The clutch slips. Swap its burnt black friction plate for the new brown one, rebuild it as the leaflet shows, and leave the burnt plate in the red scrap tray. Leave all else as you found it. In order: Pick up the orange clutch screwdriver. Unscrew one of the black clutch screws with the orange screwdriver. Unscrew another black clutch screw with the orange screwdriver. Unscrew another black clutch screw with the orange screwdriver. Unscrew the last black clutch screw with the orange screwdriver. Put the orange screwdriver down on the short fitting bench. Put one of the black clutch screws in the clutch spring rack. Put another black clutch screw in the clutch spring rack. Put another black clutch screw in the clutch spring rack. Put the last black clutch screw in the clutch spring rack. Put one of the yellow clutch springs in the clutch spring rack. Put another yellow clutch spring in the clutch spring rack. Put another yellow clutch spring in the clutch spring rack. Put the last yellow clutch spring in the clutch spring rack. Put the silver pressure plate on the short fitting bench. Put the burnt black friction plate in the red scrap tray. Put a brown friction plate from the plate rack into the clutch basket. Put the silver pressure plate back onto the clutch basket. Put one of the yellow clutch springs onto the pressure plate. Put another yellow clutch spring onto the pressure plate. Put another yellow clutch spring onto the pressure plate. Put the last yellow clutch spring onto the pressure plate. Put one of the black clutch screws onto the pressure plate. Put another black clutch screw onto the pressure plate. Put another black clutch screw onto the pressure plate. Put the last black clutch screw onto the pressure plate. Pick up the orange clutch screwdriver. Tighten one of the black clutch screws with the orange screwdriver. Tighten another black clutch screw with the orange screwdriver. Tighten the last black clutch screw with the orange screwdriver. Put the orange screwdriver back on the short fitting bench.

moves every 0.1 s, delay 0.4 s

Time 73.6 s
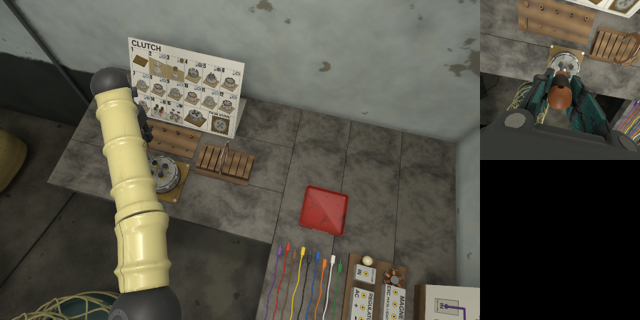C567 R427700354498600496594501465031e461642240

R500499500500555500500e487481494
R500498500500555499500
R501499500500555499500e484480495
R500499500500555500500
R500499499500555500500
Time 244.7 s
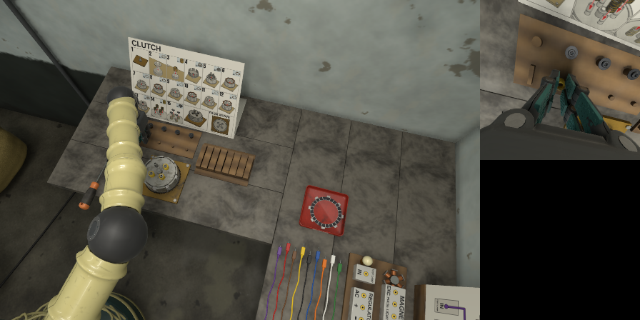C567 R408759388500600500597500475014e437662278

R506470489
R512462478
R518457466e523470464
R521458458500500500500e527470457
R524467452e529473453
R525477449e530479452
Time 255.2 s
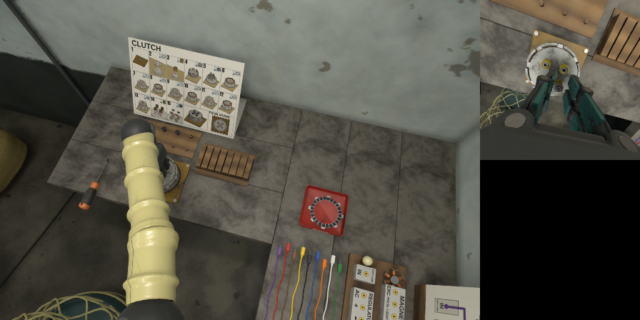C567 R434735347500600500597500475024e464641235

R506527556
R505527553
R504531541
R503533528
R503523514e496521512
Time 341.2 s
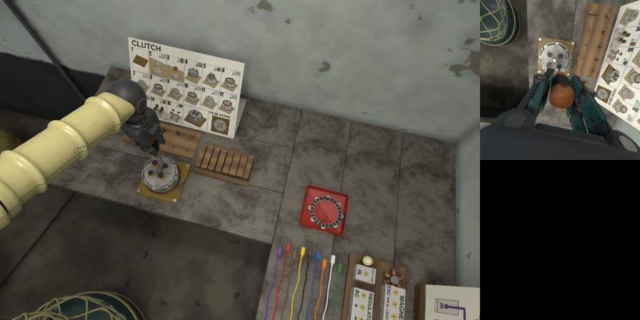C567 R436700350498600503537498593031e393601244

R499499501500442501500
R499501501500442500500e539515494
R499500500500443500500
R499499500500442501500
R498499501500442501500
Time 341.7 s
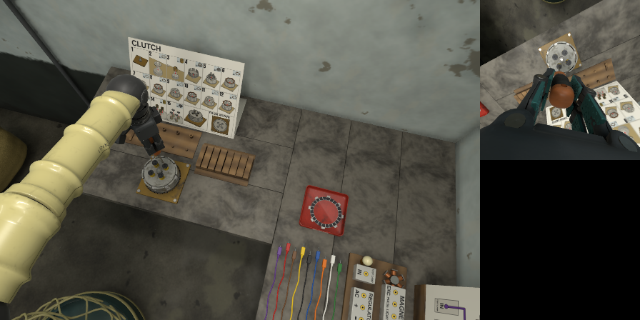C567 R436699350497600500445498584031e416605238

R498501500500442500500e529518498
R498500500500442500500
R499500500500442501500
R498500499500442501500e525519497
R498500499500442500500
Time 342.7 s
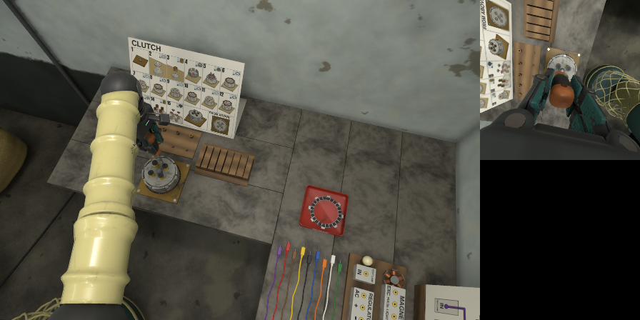C567 R435699351502600497473497404031e447624234

R499500499500445501500
R501504499500459500500
R502508500500481500500
R500508501
hold
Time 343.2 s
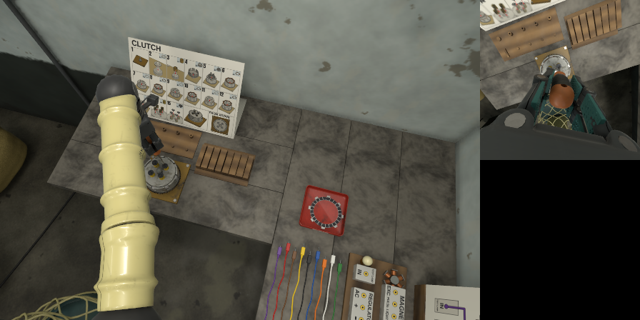C567 R435699350504600500563497423031e458633233

R500504500
hold
hold
R500504500499508500500
R500505500499519500500e496497502
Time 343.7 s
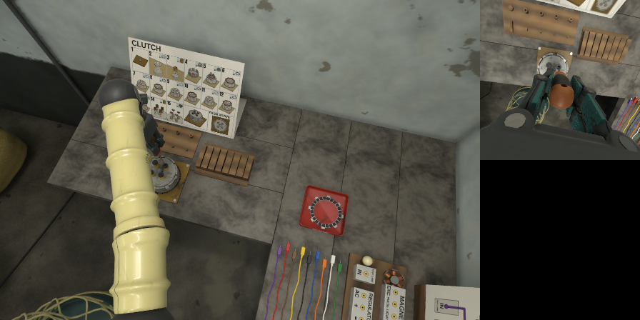C567 R435701350504600502592497461031e462637232

R499505501499526500500e494495503
R499505501499528500500e492493503
R499505501499529500500e491492503
R500504501499529500500e491492503
R500504501500529500500e491492503
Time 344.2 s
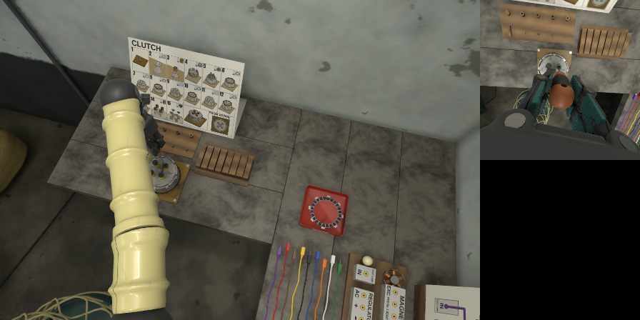C567 R435701350504600502586498450031e461636232

R500504500500529500500e491492502
R499504500500529500500e490491502
R500504501499528500500e490491503
R500504501499529500500e490492504
R500504501499529500500
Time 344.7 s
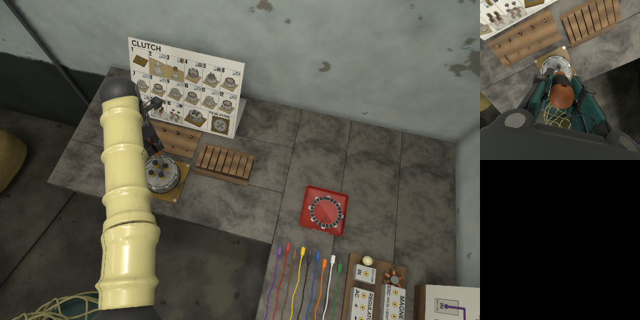C567 R435701350504600500555498416031e457632233

R500505500500528500500
R500505500500529500500
R500505500499529500500
R500505501499529500500e489493504
R500504501499529500500e491494504
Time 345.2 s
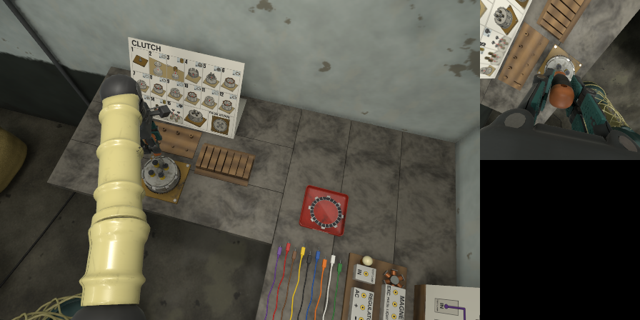C567 R435701351503600498500498400031e451627234

R501504500499529500500e490494503
R501504500499529500500e489493503
R501505500499529500500
R500505500499529500500
R500505500499529499500
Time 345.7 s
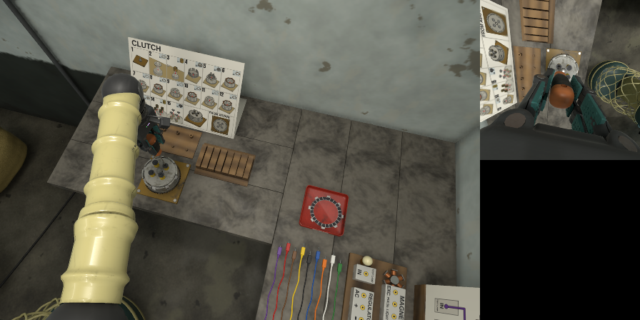C567 R435701351501600497450498413031e446622235

R500505500499528499500
R501505500499529500500
R501505500499529500500e488494503
R500500501500494500500e503502500
hold
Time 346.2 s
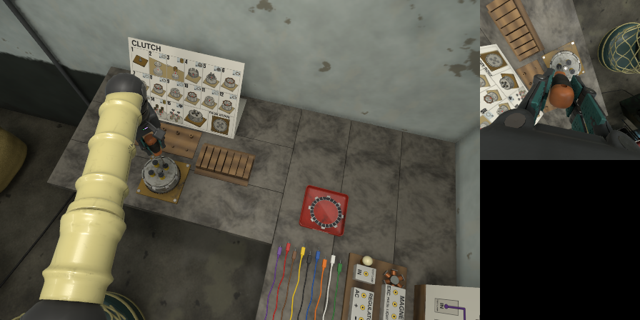C567 R436701351499600497414498450031e440618235

hold
hold
hold
R499502500500504500500
R499504499500507499500
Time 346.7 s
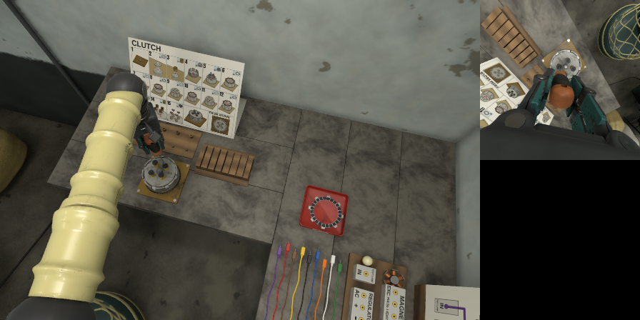C567 R436701351499600497407498463031e437617236

R499504500500507499500
R499504500499507500500
R500504501499507500500
R500505500500507500500
R500505500500508500500
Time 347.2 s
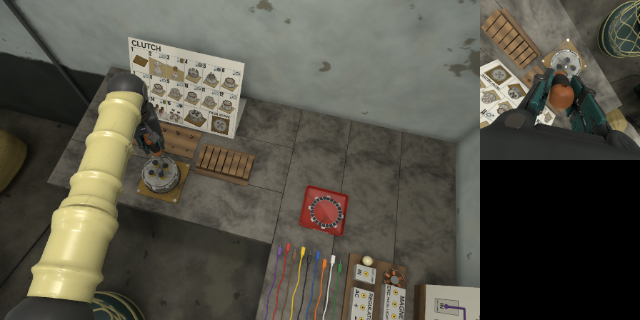C567 R436701351499600497406498467031e436616236

R500505500500508500500
R500505500500508500500
R500504500500508500500
R500504500500507501500
R500504501500505501500
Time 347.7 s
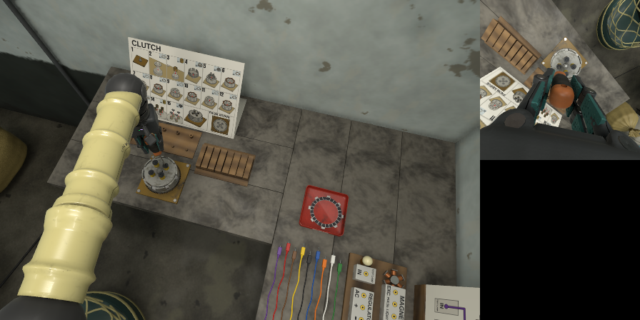C567 R436701351499600497402498479031e434615236

R499504500500504500500
R499504500500504500500
R500504500500504500500
R500500501500500500500
hold
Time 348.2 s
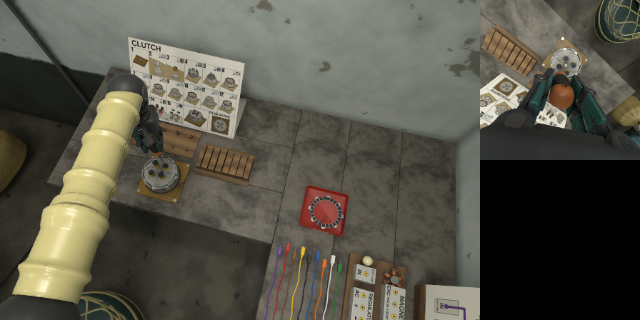C567 R436701351498600497401498488031e433614236

hold
hold
hold
R500500500501499500500
R501501500501497501500
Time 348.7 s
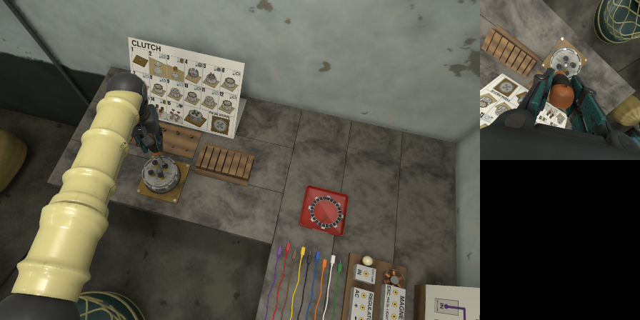C567 R436701351498600497401498489031e433614237

R501500500501497501500
R501498500
R500495500
R500494500
R500496500501499499500
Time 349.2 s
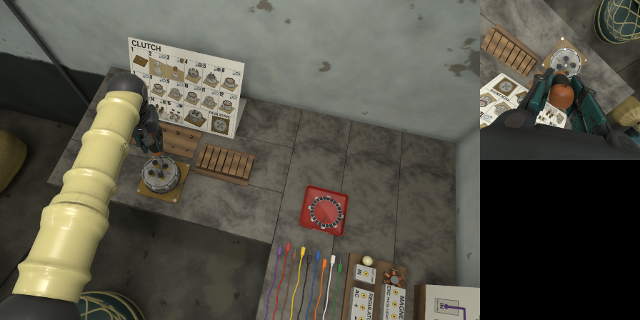C567 R436701351498600497401498488031e433614236

hold
hold
R497496496499476500500
R495493492499452500500
R496495489499444500500e527513489
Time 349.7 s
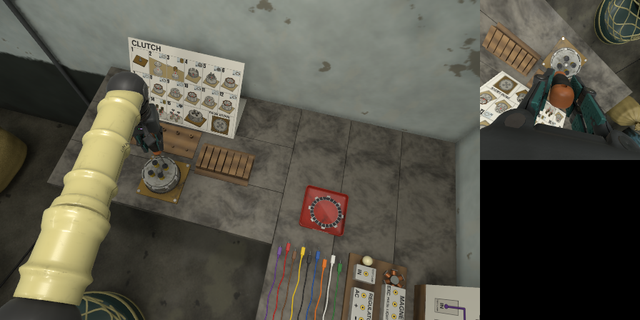C567 R436700351498600498401498485031e434614236

R496499489500443500500e529515489
R495500490500442500500e527516489
R495500489500443500500e526516489
R495500488500443500500e526516489
R496500489500444500500e524517490
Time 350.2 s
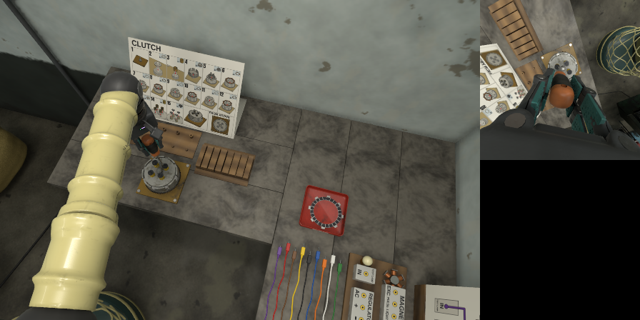C567 R435698348500600496424498435031e441617233

R498500493499444500500e522519494
R499500498499445500500e520520498
R500501500500446500500
R500502499500447500500
R500500499500463500500
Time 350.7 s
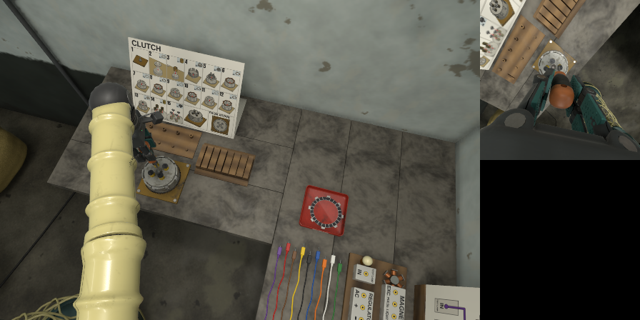C567 R433698343503600498511498401031e455625226

hold
hold
R499499500500500500500
hold
hold
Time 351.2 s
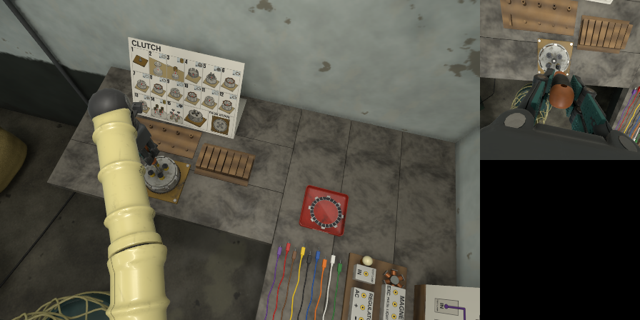C567 R433698342504600502591497458031e464634225

R499500499499500501500
R498501498
R499504498
R500507498
R500505499e505506500
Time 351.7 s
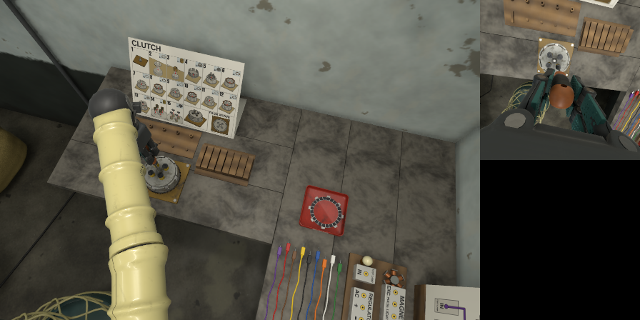C567 R433698342504600502592497460031e464634225

R500503499e504505501
Re501502501
hold
R500503500499501500500
R500504500499518500500
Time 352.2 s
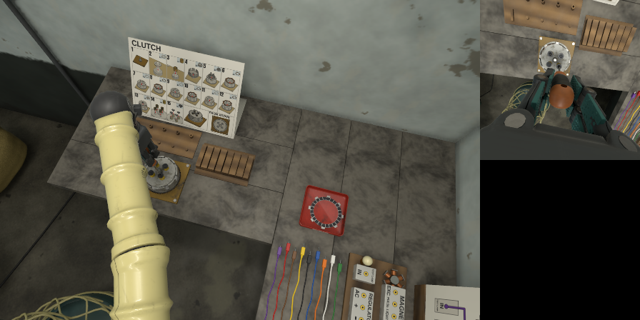C567 R433700341503600502592498460031e465636225

R499504500499540500500
R498504500499553500500
R498504501499556500500e482482503
R499504502499557500500e481483504
R500503502499557500500e479481504
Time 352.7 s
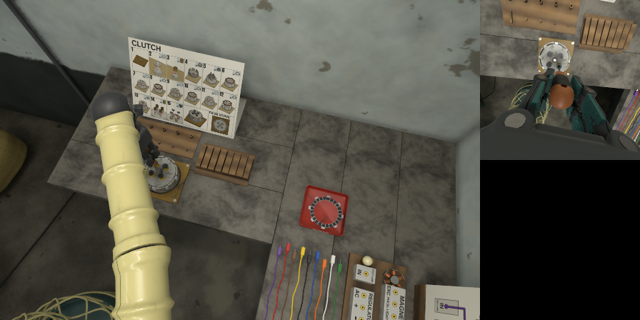C567 R433700341502600501587499451031e464635225

R500503501499559500500
R501503501499559500500
R502503501499558500500e475480504
R502503501499559499500
R501503501499559499500e470480505
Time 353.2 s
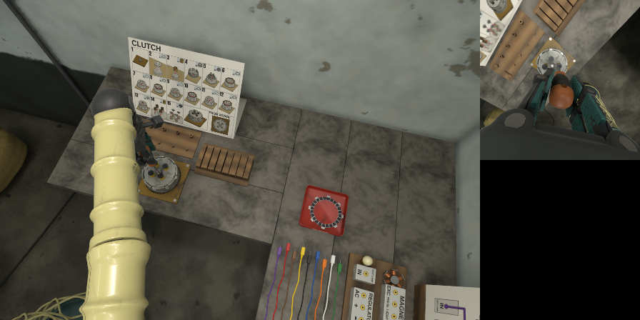C567 R432700341502600499504498400031e454625226

R501503501499559499500
R502503500499558500500
R503503500499559500500e466482506
R502503499498559499500
R501503499498559499500
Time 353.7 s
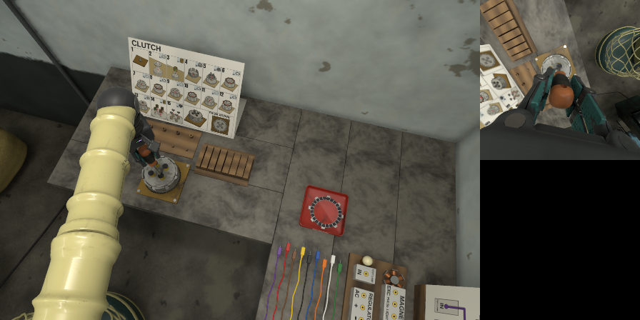C567 R433700342499600498413498451031e441613227

R501503498499558499500e457484509
R501503498499559499500
R501503497499559499500
R499503498498559499500e451490514
R499503498498559499500
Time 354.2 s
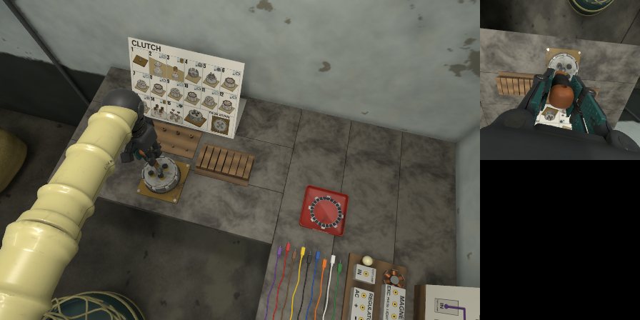C567 R434700342496600500411497545031e422604229

R499503498498558499500
R499500498499544499500
R498495499499520499500
R499494501499490500500
R500495502499462500500
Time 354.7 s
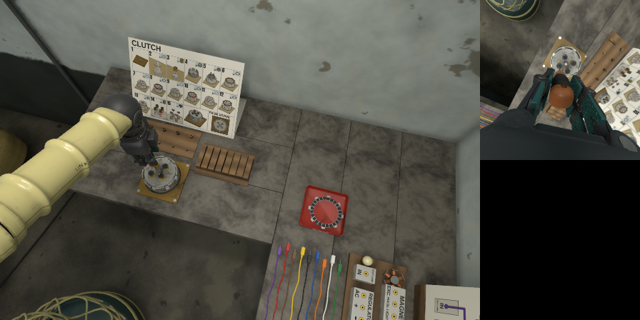C567 R434700341497600503509497600031e398597234

R500499502499447500500e547503486
R500499502500443500500
R499499502500443501500
R499499501500442501500
R500500501501442501500
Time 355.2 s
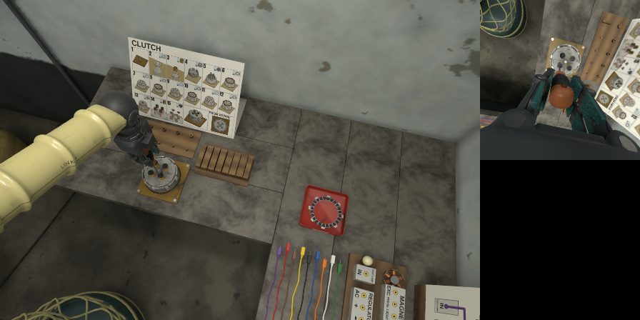C567 R434699341498600502522498598031e393597236

R499501501501442501500e545517492
R499500501500443500500
R499499501500442500500
R498499501500442500500e536519496
R498500500500442500500
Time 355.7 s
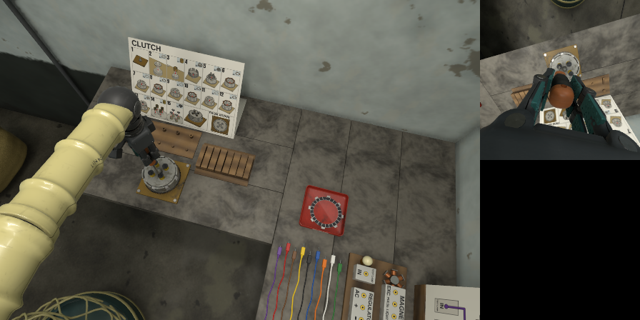C567 R434699342497600500424498565031e418602229

R499500500500442501500
R498500500500442501500e530522498
R498500500500442500500
R499500499500443500500
R499500500500442500500e526521498
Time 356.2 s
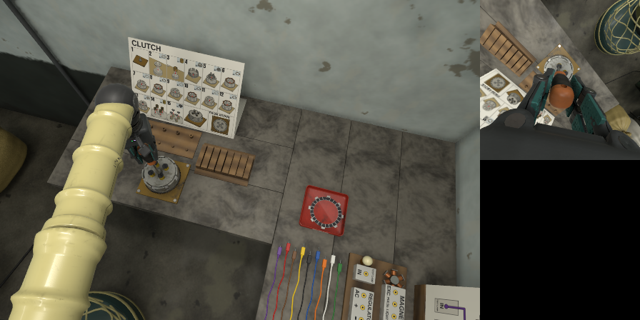C567 R433698342499600497407498463031e438612227

R499500500501441500500
R499501499500443501500
R499500498500444501500e520521499
R499499499500445500500
R500500499500445500500e518521500
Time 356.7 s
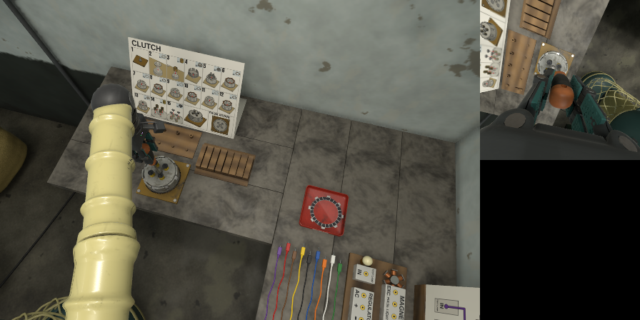C567 R433698342502600497479498402031e452623226

R500501499500456500500
R500506498500477500500
R500507498
hold
R499505500499500501500
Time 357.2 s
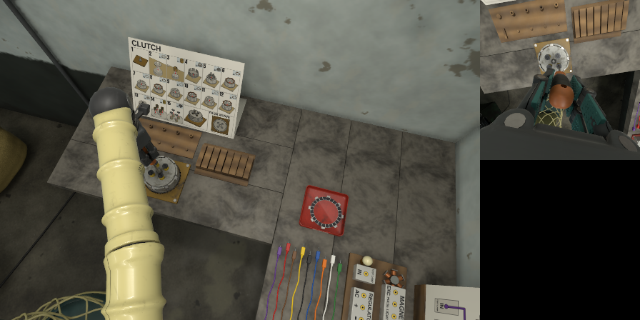C567 R433698341503600501582498442031e463634225

hold
hold
R500501500
R500498501
R499498501
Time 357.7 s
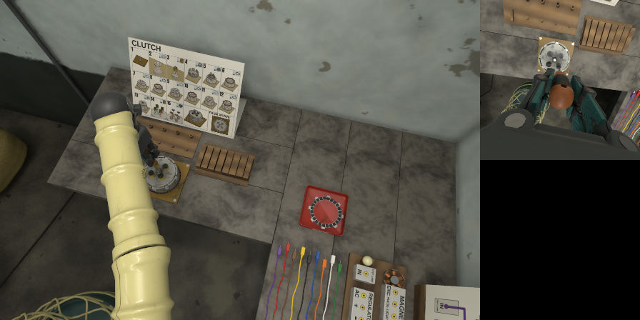C567 R433700341503600502592498461031e465636225

R497498501
R498502500
R500506499500500500500
R501506499
hold
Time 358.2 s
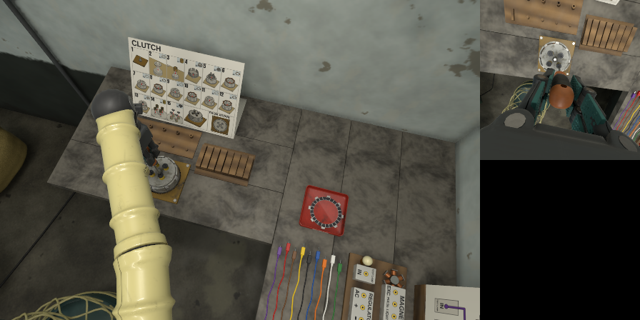C567 R433699341502600501592499461031e465636225

hold
R499503500499523500500e496495501
R499503500500546500500
R499503500499555500500
R499503501499556500500e482482502
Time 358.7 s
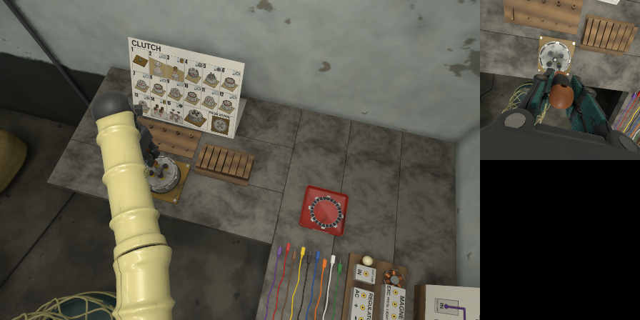C567 R433700341502600501592498461031e465636225

R499503502499557500500
R500503502499559500500
R500503502499559500500e477480503
R500503502499559499500
R500503501499559499500e475479503
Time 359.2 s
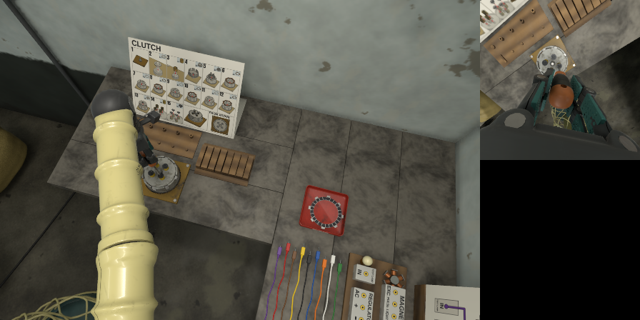C567 R432700341502600499532499405031e459629225

R501503500499559499500
R501503500499559500500
R502503500499559500500e469481504
R501503500498559500500
R502503499498559500500
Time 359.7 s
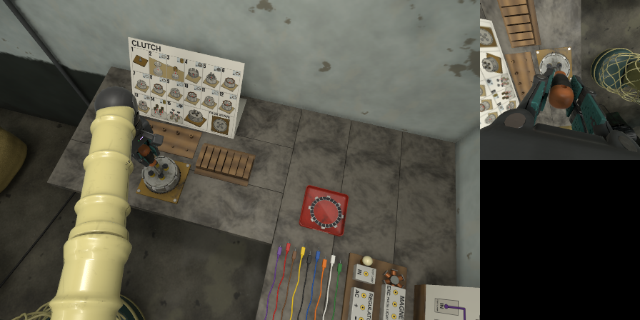C567 R433700342499600498430498428031e447618226

R501503499499559499500e462481507
R501503498499559499500
R501503498499559500500
R501502498498559500500
R500502498498559500500e453488513
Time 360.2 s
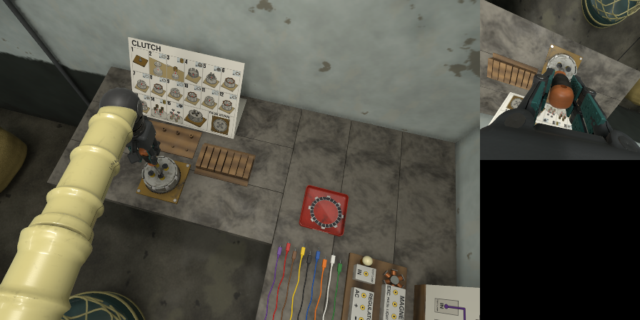C567 R434700342497600500404497528031e430607228

R499502498498558499500
R499502497499558499500
R499502498499557499500e450498517
R499498499498539499500
R499494500
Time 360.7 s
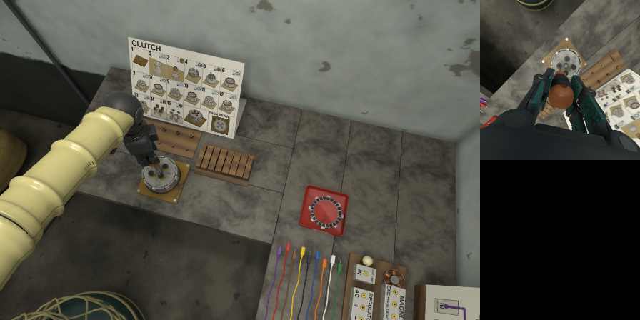C567 R434700341497600502482497598031e408599232

R500493500499484500500
R499495501500458500500
R500499502500445500500
R500500502500442500500e550507487
R499500502500443501500
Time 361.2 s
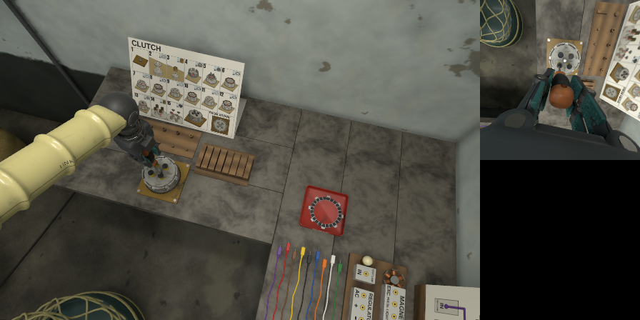C567 R434700341499600503546498589031e388597237

R499499501500442501500
R500500501500442501500
R499500501500442501500e544517493
R499500502501443500500
R499500501501442500500
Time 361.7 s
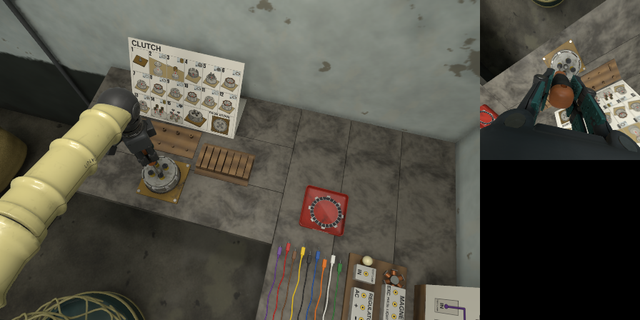C567 R433699342498600500455499589031e411600231

R498500501500442500500e536521497
R498500501500443500500
R499500500500443501500
R498500499500442501500
R498500499500442500500e528522499
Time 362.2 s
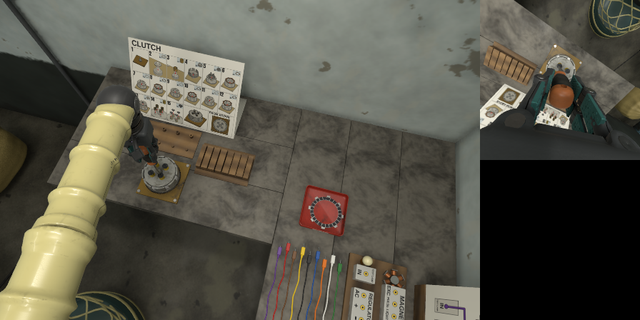C567 R433699342498600499400498501031e432608227

R499500500500442500500
R499500499500442500500
R499500499500443500500e522521499
R498499499500443500500
R499500499500444501500
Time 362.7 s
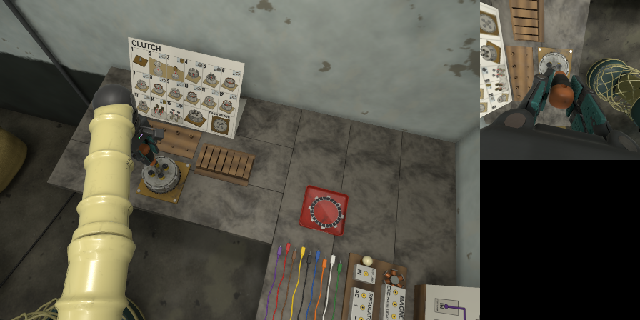C567 R433699342501600498453498412031e449620226

R500500499500445501500e519521499
R501500499500445500500
R501503498500459500500
R500507498500481500500
R500507498
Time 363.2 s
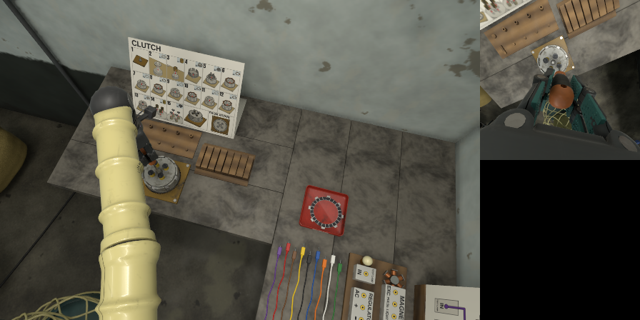C567 R432699342502600499564498423031e460630226

hold
hold
R500502500500504500500
R499502500499524500500e495495501
R499503500499544500500
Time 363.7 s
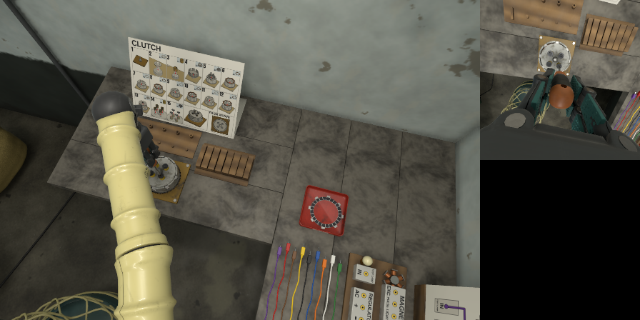C567 R433700341502600501592498461031e466637225

R499503500499554500500
R499503501499557500500e482481503
R499503502498557500500
R500503502498558500500e479480504
R500503501499559499500
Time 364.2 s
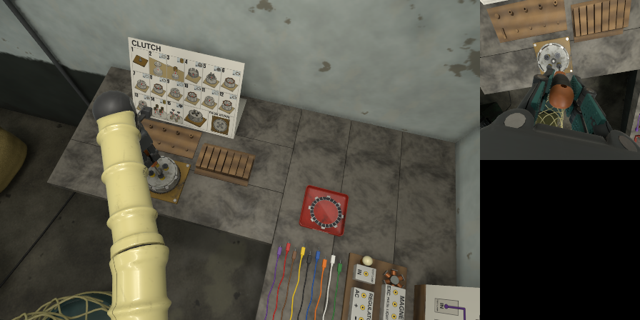C567 R433700341502600500567499426031e464634225

R500503501499560499500e476479502
R501503501499560499500
R502502501499559500500
R501503500499559499500e472479503
R501503500499559499500
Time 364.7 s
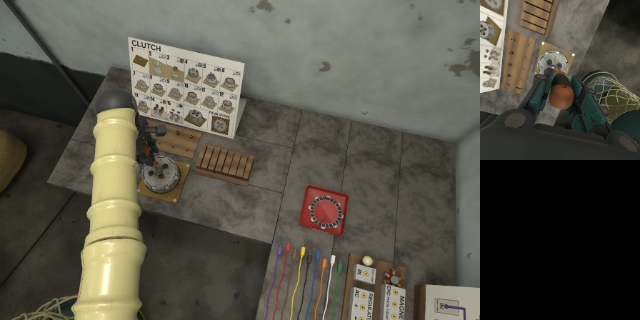C567 R433701341500600499468499405031e453623225

R501503500499560500500
R501503500499559500500
R501503499498559499500e461481507
R501503499498559499500
R501503499498559500500
